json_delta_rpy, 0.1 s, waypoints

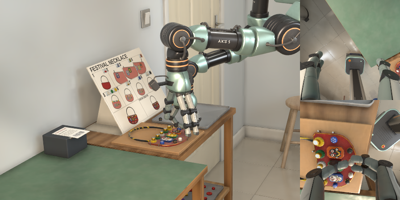R 375 -290 41, 2 -3 -100, -72 69 -3, 4, tips 0 -12 130, 12 10 131, -12 10 131. L 615 136 243, 0 0 -100, 0 -100 0, 126, tips 0 75 145, 12 -74 147, -12 -74 147. Base. Camera 1195 1283 699, -38 -88 -29, -91 41 -4

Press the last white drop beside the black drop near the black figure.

{"right": {"position": {"x": 4.0, "y": 6.5, "z": -7.9}, "rotation": {"roll": 0.0, "pitch": 0.1, "yaw": 0.4}, "grip": 0.01, "thumb": {"thumb_x": 0.0, "thumb_y": 1.5, "thumb_z": -1.0}, "index": {"index_x": 0.0, "index_y": -1.3, "index_z": -0.8}, "middle": {"middle_x": 0.0, "middle_y": -0.6, "middle_z": -0.6}}, "left": {"position": {"x": -0.2, "y": -0.5, "z": 0.2}, "rotation": {"roll": 0.0, "pitch": -0.1, "yaw": 0.0}}}
